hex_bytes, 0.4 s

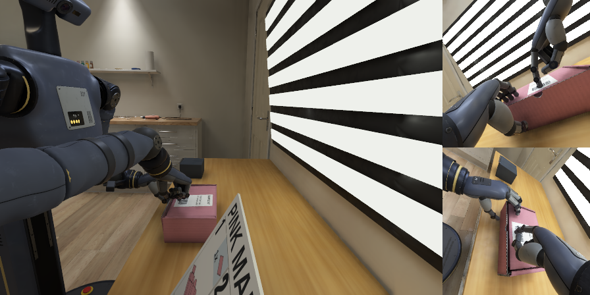R -137 292 529, -3 100 -5, 45 6 89, 0, tips 33 78 95, 33 109 121, 5 41 64, -10 38 58, -22 37 54. L -149 316 661, 73 68 -4, -68 72 -15, 57, tips 15 -10 125, 21 -83 125, 4 -82 124, -12 -83 122, -28 -85 110. Base. Camera 376, 0 22 98, 100 -2 0

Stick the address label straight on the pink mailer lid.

6F78847E4800800800FFF8008008007F57F38028008008008008008008008008008008008008008008008FC800800800800800800800800800800800800800800800800800800
